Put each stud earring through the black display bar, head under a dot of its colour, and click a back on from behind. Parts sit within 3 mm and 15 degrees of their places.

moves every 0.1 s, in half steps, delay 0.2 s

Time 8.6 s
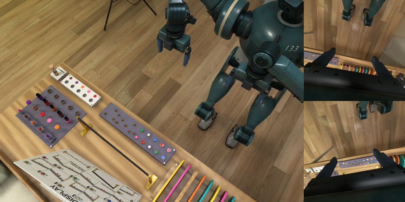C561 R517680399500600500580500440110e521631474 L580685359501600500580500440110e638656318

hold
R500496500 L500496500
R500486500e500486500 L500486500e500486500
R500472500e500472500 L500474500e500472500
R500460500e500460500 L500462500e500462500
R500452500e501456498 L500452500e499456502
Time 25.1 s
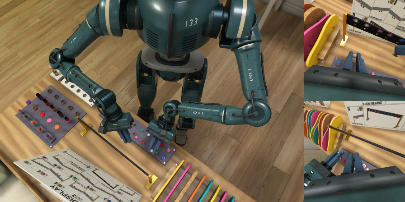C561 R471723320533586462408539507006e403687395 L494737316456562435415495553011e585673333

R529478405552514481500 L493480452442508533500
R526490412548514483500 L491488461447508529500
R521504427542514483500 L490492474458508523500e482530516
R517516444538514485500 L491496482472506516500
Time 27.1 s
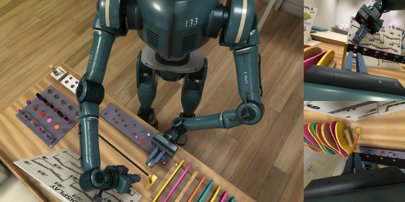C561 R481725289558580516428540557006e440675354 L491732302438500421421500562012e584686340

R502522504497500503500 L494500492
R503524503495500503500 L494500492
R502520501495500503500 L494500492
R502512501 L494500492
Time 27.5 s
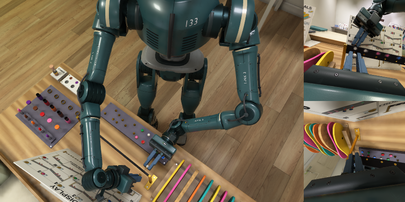C561 R482729290557580516428540556006e440676355 L489732300438501421421500562012e583686340

R503506503501500498500 L494500492
R505502507 L492500491
R505500507504500498500 L494500492
R505500507504500498500 L495500493
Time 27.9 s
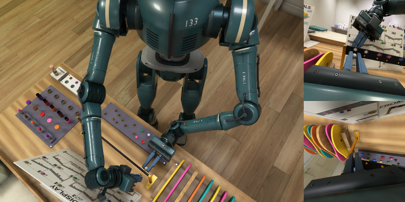C561 R482732290557581515427541556006e440678356 L488732298438501421421500562012e581686340

R505500504503500497500
hold
hold
R502500501
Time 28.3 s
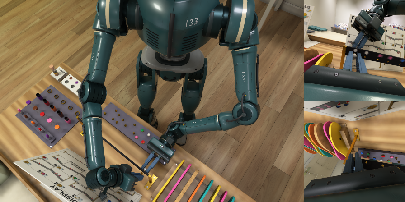C561 R483732291557580516428540556006e441678356 L487732297438501421421500562012e581686340

R503500505
R503500505
R503500505
hold
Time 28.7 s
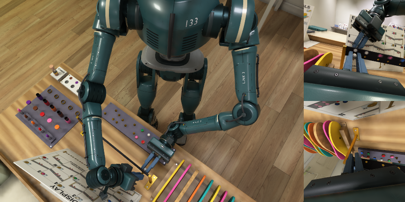C561 R483732292558580516428541556006e440679357 L487732297438501421421500562012e581686340

hold
hold
R505500504501500498514 L498500496500500500514
R505500504501498498511 L498500496500500500507
hold
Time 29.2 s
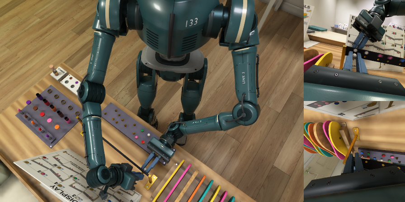C561 R484732292558580516428541556007e439680357 L487732297438501421421500562012e581686340

hold
R494496498
R486490491
R479470491493498502500
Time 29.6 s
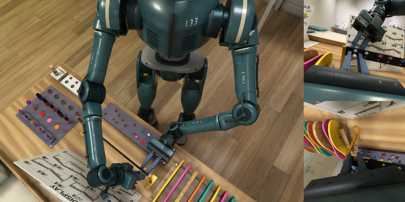C561 R484732293558580516428541556017e440680357 L487732297438501421421500562019e581686340

R477442499479492506500
R473430520468488507500 L502502504
R473442545464484509500 L511500515
R472458562464484509500 L520500527
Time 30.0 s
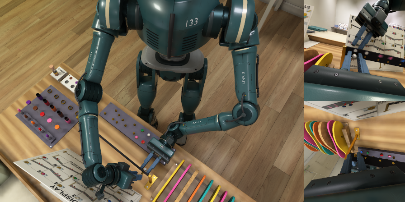C561 R480723292555583510425544549017e430680361 L487732297438501421421500562019e581686340

R473472576461482507500 L524502538509498495500
R472490591457482508500 L520506548524496486500e529486496
R472508604454480509500 L516510560539494478500e526478490
R475522609453478510500 L510516570550492471500e513476487
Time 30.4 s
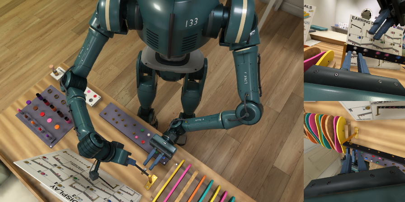C561 R475715303549587494418549529017e417684373 L490732302439504421421500561019e585686340

R478536609450478511500 L503520578558492467500e494478485
R480548606449478512500 L499524580560492464500e477480481
R483556600449478512500 L495528579560492464500e461484481
R485564591449478512500 L493532577560492464500
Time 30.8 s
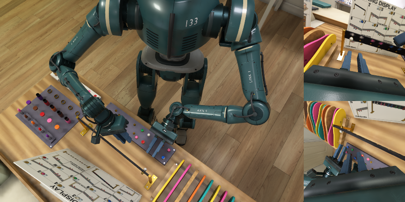C561 R469721329544584467411545495017e397684409 L493736319450548428417495555019e586680337

R487574582450478511500 L491536573560490464500
R491578570450478511500 L490542572560490464500
R495578556447476511500 L492546563560490464500
R499572538447476511500 L495546550562490466500
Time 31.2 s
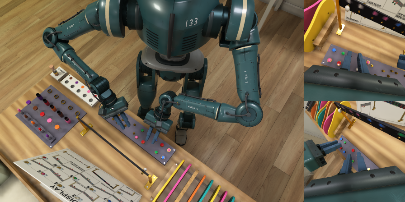C561 R466733345543573447410530470017e392677428 L492742333468581451413495548019e578679335

R501562527454480512500 L495540535555492471500
R501546514467486509500 L495532522542494477500
R501530506479492506500 L498524512524496486500
R499514502 L500512503511498493500
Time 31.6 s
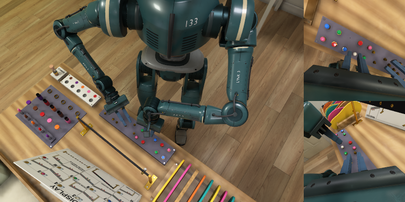C561 R465748355548554431415507447017e399682445 L491751344493599489409499541019e566680336

R500504500497500500500
hold
R500500500
hold
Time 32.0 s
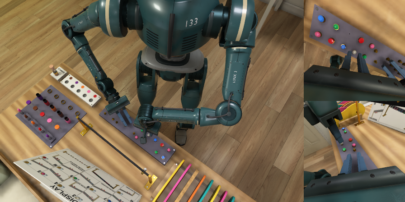C561 R465752356549548428417500444017e404686450 L490754345500600500408500539019e563681337

hold
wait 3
R512500482 L500508500
R524500465 L500518500
R529502459 L500522500
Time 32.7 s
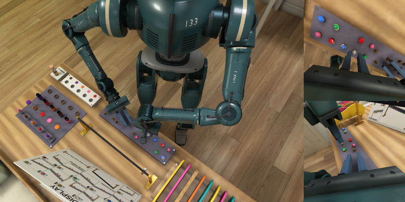C561 R465753356549548427417500444017e404686450 L490754345500600500408500539019e563681337

R526504462 L500522500
R520508472 L499516502
R511512483 L500512500
R505514494 L500508500
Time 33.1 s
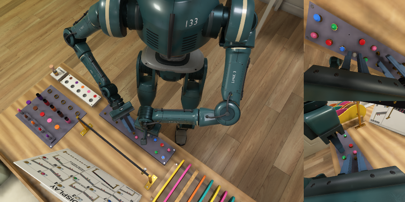C561 R471753346549548427417500444017e406692441 L490759345500600500408500539019e562683338

R501512498
R500508500
R500506500 L500500500
hold
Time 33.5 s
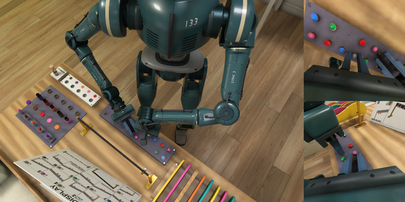C561 R472756346549548427417500444017e407694440 L490760345500600500408500539019e562684339

hold
hold
R499500502500500500490 L500500500500500500481
hold
R500500500
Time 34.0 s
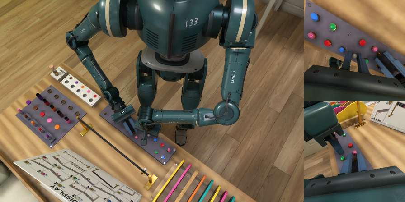C561 R472756346549548427417500444016e407694440 L490760345500600500408500539016e562684339

hold
L500492500
R500500500500500500497 L500474500
L499458494491500505500
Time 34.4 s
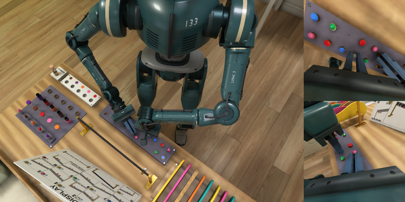C561 R472756346549548427417500444006e407694440 L490759345500600500408500539011e562684338

L500448484474504515500
R500494500500500500507 L501444470457506524500
R500482500 L500444456446508531500
R499462494510504498500 L498450446441508534500
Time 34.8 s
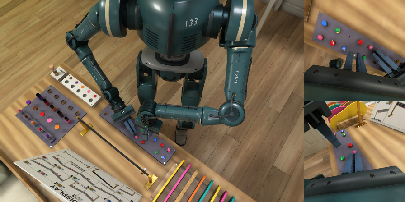C561 R472756346549548427417500444006e407694440 L490750343493599487409498541011e565681336

R500440487526510493500e455462460 L495456437441510534500
R499424473542516490500 L493462432441510534500
R499418460551522488500 L493464430440508536500
R499420448558524486500 L490468430438508537500
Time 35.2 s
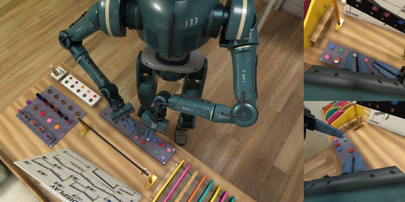C561 R472744342546558433414513451006e399687432 L489739329465576446413495549011e577677334

R502426437561524486500e495490390 L487472427440510536500
R506432427560522487500e517506385 L485478430438510534500
R506440420560522487500e535510379 L483484439438508534500
R506448414561524486500 L484490456446508531500
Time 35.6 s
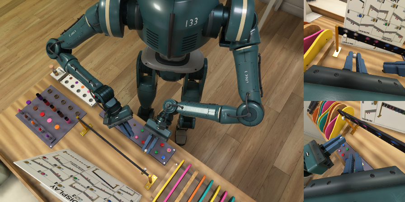C561 R472728329543578454410537479006e397684409 L487733314445535424418496557011e582682337

R507456410561526486500 L484496469461506522500
R508468408557524487500 L490498481477504512500
R508480408556522489500 L494498492491502505500
R508498418554522488500
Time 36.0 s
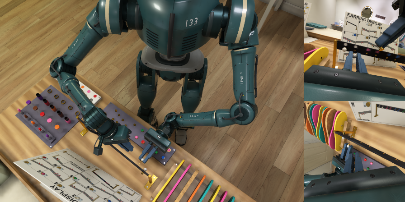C561 R473718310547587483414549514006e408684382 L483732307438501421421500562012e578688341

R507518435553524489500
R503534453549522491500
R500538474538518492500
R499536492528514494500
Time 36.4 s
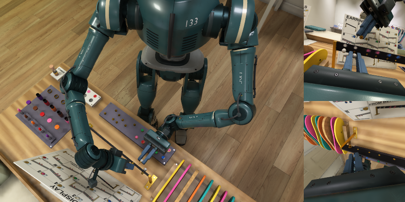C561 R475721296555583510424545546006e425679363 L483732306438500421421500562012e578688341

R497524497
hold
hold
hold
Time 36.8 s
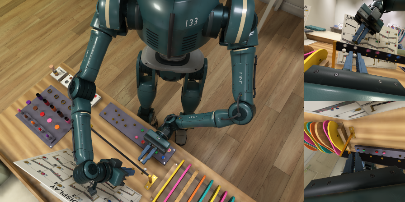C561 R475725295558580516428541556006e430678360 L483732306438500421421500562012e578688341

hold
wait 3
R502512501 L497500497
R500522503 L495500493501500498500
R500528503 L494500492
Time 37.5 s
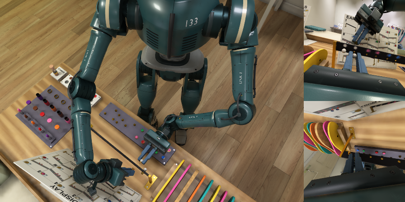C561 R475725295558580516428541556006e430678360 L483732306438500421421500562012e578688341

R502524501 L494500492
R503518503 L494500492
R503512503 L495500491
R503506503 L493500489
